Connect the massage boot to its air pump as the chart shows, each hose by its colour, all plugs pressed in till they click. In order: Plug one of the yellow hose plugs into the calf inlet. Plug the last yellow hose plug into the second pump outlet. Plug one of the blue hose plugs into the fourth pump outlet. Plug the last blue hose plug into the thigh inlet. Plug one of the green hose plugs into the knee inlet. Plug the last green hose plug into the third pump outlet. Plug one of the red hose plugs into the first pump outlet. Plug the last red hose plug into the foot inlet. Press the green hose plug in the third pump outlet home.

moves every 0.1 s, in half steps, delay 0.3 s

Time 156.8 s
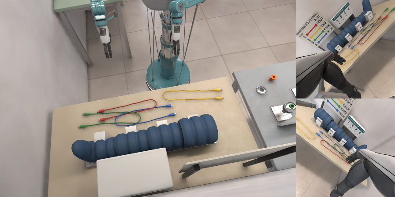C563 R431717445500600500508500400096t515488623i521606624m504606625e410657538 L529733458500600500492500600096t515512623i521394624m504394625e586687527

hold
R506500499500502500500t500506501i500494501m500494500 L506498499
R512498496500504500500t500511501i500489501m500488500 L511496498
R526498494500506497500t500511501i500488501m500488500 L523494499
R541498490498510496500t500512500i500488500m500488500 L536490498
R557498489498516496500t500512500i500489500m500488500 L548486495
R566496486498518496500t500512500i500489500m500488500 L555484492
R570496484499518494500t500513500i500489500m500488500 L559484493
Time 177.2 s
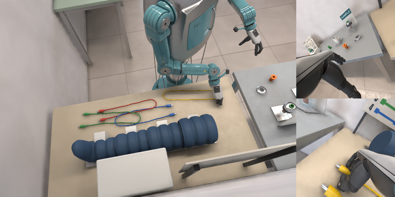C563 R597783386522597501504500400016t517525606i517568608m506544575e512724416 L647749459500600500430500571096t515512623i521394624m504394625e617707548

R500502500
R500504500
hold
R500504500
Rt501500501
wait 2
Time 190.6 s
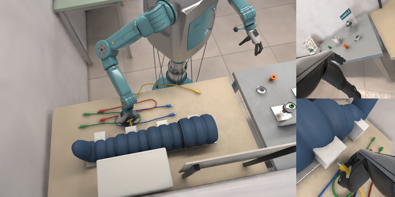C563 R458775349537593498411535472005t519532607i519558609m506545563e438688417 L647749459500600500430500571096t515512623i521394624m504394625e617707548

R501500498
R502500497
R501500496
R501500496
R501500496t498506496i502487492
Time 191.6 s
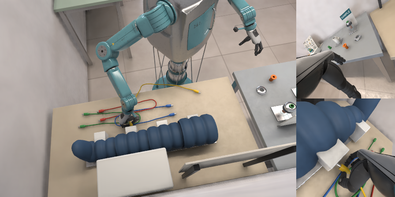C563 R459775346537593498411535472005t518532607i522558609m506545563e438688415 L647749459500600500430500571096t515512623i521394624m504394625e617707548

Rt502507496i499486491
R502498494t503509495i499485490
R502498494t504511494i501483489
R500500493t504513492i504481487
R501500491t504515491i504480486
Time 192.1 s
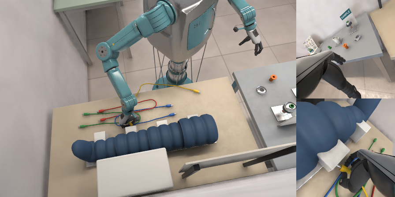C563 R459775346537593498411535472004t516532607i520558608m506545563e439689414 L647749459500600500430500571096t515512623i521394624m504394625e617707548

R500500500t505517489i505479484
Ri505479485
hold
hold
hold
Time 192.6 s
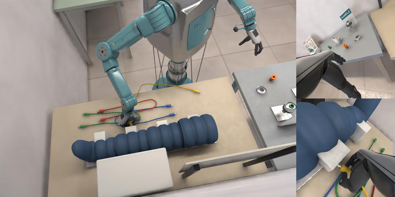C563 R459775346537593498411535472004t516532606i519557608m506545563e439689414 L647749459500600500430500571096t515512623i521394624m504394625e617707548

hold
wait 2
R500498500
R499498502
R497500505
R495500507t502516491i504481487
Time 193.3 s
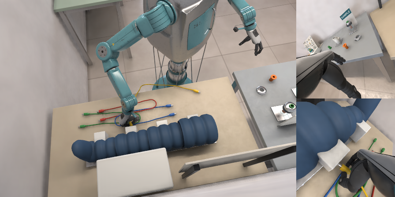C563 R459775346537593498411535472004t517533606i518557608m506545563e439689415 L647749459500600500430500571096t515512623i521394624m504394625e617707548

R498500506t500511494i503484491m500500499
Rt499506498i501494499
Rt499507497i501492497
Rt499505498i501494498
Rt499507497i501494497
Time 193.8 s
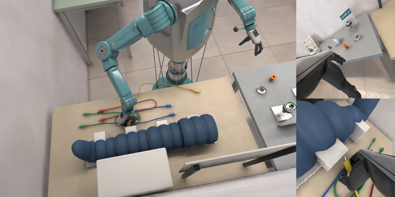C563 R459775347537593498411535472000t520538603i520549604m506546562e438688416 L647749459500600500430500571096t515512623i521394624m504394625e617707548

Rt499508497m500500501
hold
Rt500508496
Ri501493496
Ri501494496
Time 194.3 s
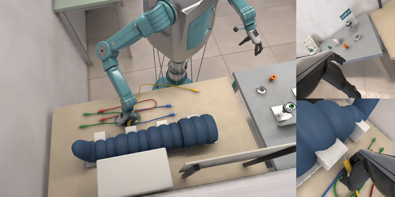C563 R459775347537593498411535472000t519538605i520548606m506545562e438688416 L647749459500600500430500571096t515512623i521394624m504394625e617707548

Rt500506497i500495497
R502500504t500505498i501496498
R505500511t500504498i500497498
R508500516i498498499
R513500519500502500500
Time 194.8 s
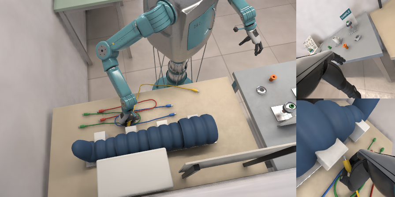C563 R459775347537593498411535472000t518538605i520549606m506546562e438688416 L647749459500600500430500571096t515512623i521394624m504394625e617707548

R514500522500502503500
R515500520499502504500t500503499
R516500516497504505500i500498499
R518500513495506507500
R520500514496508509500
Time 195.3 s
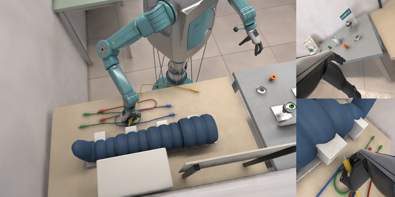C563 R461775351536593498410534472000t518538606i520549607m506546562e438689419 L647749459500600500430500571096t515512623i521394624m504394625e617707548

R521502512495508511500
R521500512493508510500e511516505
R521500512494508508500m500499501
R521500512494508508500
R521502512495508511500
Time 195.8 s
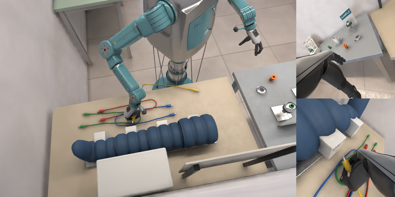C563 R465775355530595493407528476000t518538606i520549607m506545562e441693422 L647749459500600500430500571096t515512623i521394624m504394625e617707548

R522502511495508511500
R522502511495508511500
R520502509493508510500
R520502509494506508500
R522502511496506509500
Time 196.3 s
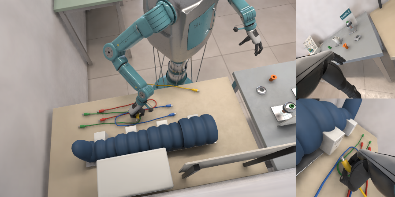C563 R470775358520597486403518482000t518538606i520549607m506545563e445698423 L647749459500600500430500571096t515512623i521394624m504394625e617707548

R522504511496506509500i501495497
R525506510497506508500e521518495
R525506510498504506500
R525506506498504506500
R524508507500504507500
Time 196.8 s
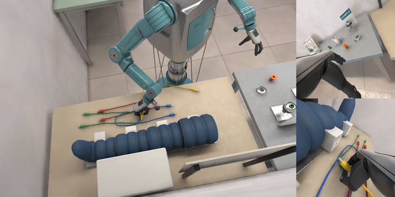C563 R476776360510597480401507488000t518538606i520549607m506545563e451704424 L647749459500600500430500571096t515512623i521394624m504394625e617707548

R524510505
R519514504500502503500
R515514503
R512510504499500502500
R506506502499500502500
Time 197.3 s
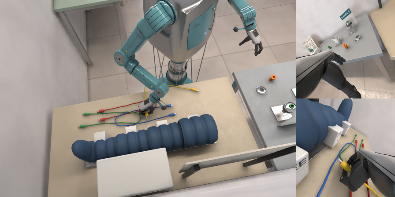C563 R483778362504598478400502491000t518538606i520549607m506545563e457709423 L647749459500600500430500571096t515512623i521394624m504394625e617707548

R503504502
hold
hold
hold
R500504500
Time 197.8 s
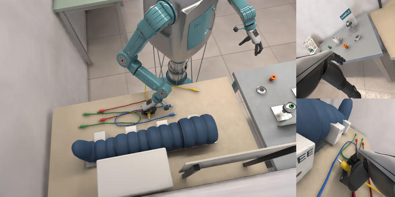C563 R485780363502598478400500492000t518538606i520549607m506545563e460711422 L647749459500600500430500571096t515512623i521394624m504394625e617707548

R500508500
R500510500
R500510500
R500508500t500502499i500498499m500500503
R500506500t500502500i499502500m500499507
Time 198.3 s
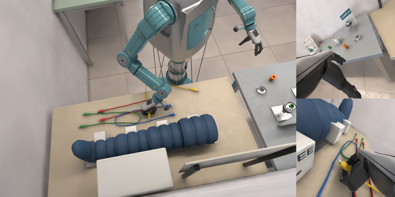C563 R485781363502598478400500492000t518538606i520549607m506545563e460712422 L647749459500600500430500571096t515512623i521394624m504394625e617707548

Rt500496500i498510501m500499508
Ri499510500
Ri499509500m500500504
Ri499505499m500500504
Rm500501506
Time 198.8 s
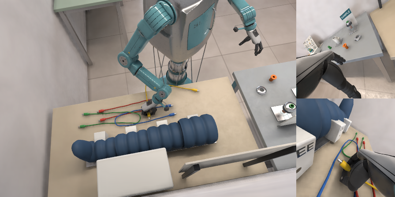C563 R485783363502598478400500492000t518538606i519552608m506543568e461712423 L647749459500600500430500571096t515512623i521394624m504394625e617707548

Rt500497500i499504499
Rt500496500m499501504
Ri500502499
hold
Rt500496501i499503500
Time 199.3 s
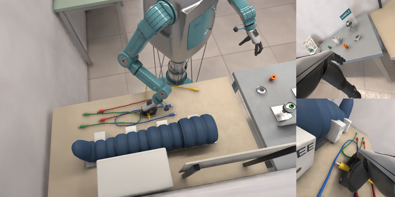C563 R485783363502598478400500492005t518534606i518564608m507543575e461712423 L647749459500600500430500571096t515512623i521394624m504394625e617707548

Rt500497500
Rt500496500i499504500m500500499
Ri500501500
Rt499498500
Rm500500498
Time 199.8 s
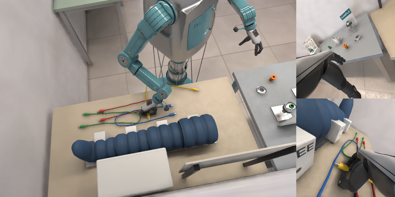C563 R485783363502598478400500492013t518528607i517568607m506544577e461712423 L647749459500600500430500571096t515512623i521394624m504394625e617707548

hold
Rm501500498
hold
hold
hold
